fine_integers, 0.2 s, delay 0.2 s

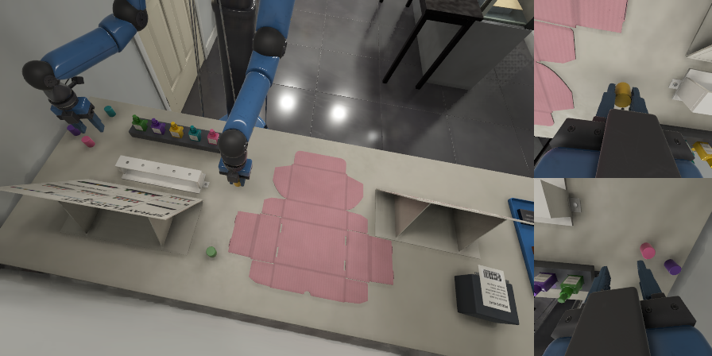R 470 -378 100, 0 1 -100, 29 -96 -1, 50. L 546 161 63, 0 1 -100, 0 -100 -1, 28. Base. Camera 892 282 827, -44 -3 -90, -18 98 6
46981,-37772,10024,-30941,-4513,7,5001,54627,16053,6314,-31361,-19,21,2811,0,0,0

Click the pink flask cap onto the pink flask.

48633,-43268,7785,-31095,-4141,-38,5002,54636,16050,6302,-31357,-18,8,1917,-3,11,0
